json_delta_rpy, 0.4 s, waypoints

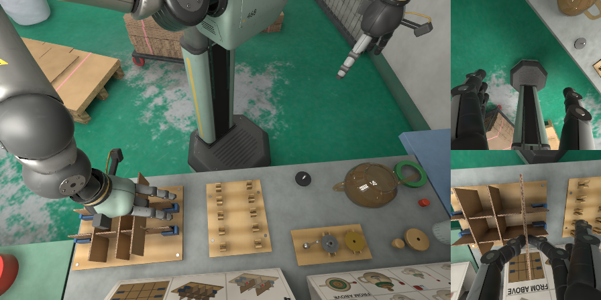R 277 -589 157, 5 7 -100, 64 77 9, 0, tips 0 -7 144, 23 86 142, 0 8 146, -23 78 145. L 405 67 270, 0 0 -100, 0 -100 0, 126, tips 0 76 145, 23 -74 147, 0 -74 147, -23 -74 147. Base. Camera 520 -529 673, -35 34 -87, 70 71 -1

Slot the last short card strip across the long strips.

{"right": {"position": {"x": 0.3, "y": -0.7, "z": -9.9}, "rotation": {"roll": 0.0, "pitch": -0.1, "yaw": 0.0}, "thumb": {"thumb_x": 0.0, "thumb_y": 13.8, "thumb_z": -7.0}, "index": {"index_x": 0.0, "index_y": 0.5, "index_z": -0.3}, "middle": {"middle_x": 0.0, "middle_y": -21.5, "middle_z": -12.0}, "ring": {"ring_x": 0.0, "ring_y": -0.4, "ring_z": 0.2}}, "left": {"rotation": {"roll": -0.1, "pitch": -0.1, "yaw": 0.0}}, "base": {"forward": 0.0, "left": -0.8, "turn_left": 0.0}}
